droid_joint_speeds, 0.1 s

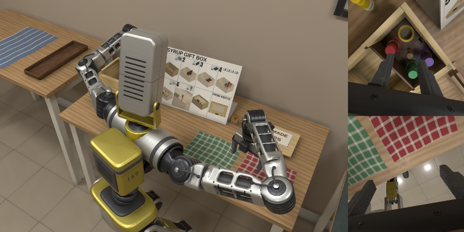R joints 137 71 -120 128 -70 93 -126, 320 -278 191, 0 0 -100, 0 -100 0, 110. L joints 80 78 -63 78 87 -100 -39, 432 525 172, 12 -5 -99, -62 -79 -4, 40. Torso joints 349. Base. Camera -434 -689 1150, 50 54 -67, 73 -68 0

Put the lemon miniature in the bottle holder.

[0.00, 0.00, 0.00, 0.00, 0.00, 0.00, 0.00, 0.00, -0.02, -0.10, 0.05, -0.19, -0.10, 0.18, 0.57, 0.63, 0.000, 0.000, 0.000, 0.00]
